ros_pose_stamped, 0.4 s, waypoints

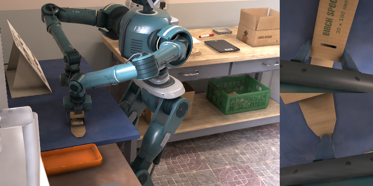R 343 -138 19, -4 -9 -99, 91 -43 0, 0. L 443 73 26, -11 -25 -96, -90 43 0, 61. Base. Camera 1181 1336 888, -58 -68 -44, -78 63 6
right_pose: {position: {x: 0.3427, y: -0.1381, z: 0.0185}, orientation: {x: 0.843, y: 0.536, z: -0.043, w: 0.027}}
right_gripper: {position: 0.0000}
left_pose: {position: {x: 0.4433, y: 0.0732, z: 0.0265}, orientation: {x: 0.531, y: -0.836, z: 0.074, w: 0.115}}
left_gripper: {position: 0.0611}
base: {forward: 0.0000, left: 0.0000, turn_left: 0.000}

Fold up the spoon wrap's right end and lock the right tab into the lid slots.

right_pose: {position: {x: 0.3467, y: -0.1302, z: 0.0159}, orientation: {x: 0.843, y: 0.536, z: -0.037, w: 0.023}}
right_gripper: {position: 0.0003}
left_pose: {position: {x: 0.4421, y: 0.0707, z: 0.0253}, orientation: {x: 0.532, y: -0.835, z: 0.074, w: 0.118}}
left_gripper: {position: 0.0530}
